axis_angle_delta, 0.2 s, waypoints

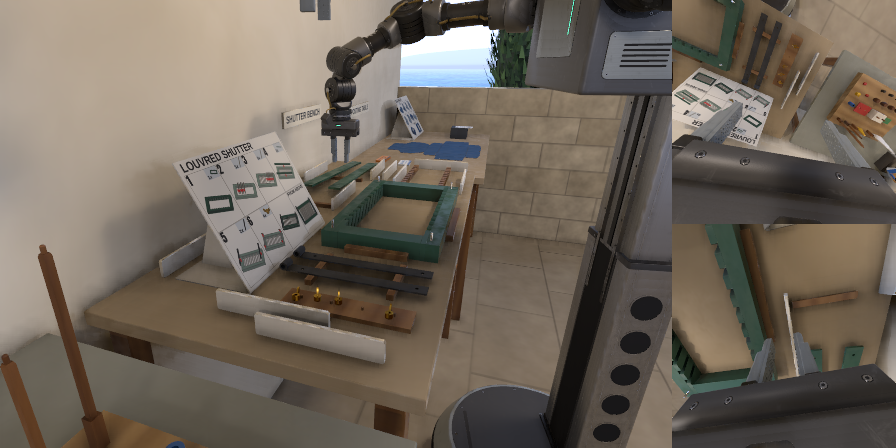R 616 -310 164, 0 0 -100, 99 -13 0, 27. L 562 292 523, 0 0 -100, 0 100 0, 110. Base. Camera 425 964 446, 15 -92 -37, -99 -16 0

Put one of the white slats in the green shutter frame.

right position: 1.1 -0.5 -1.1; rotation: 0.02 -0.14 -0.99 3.5
left position: 0.0 0.0 0.0
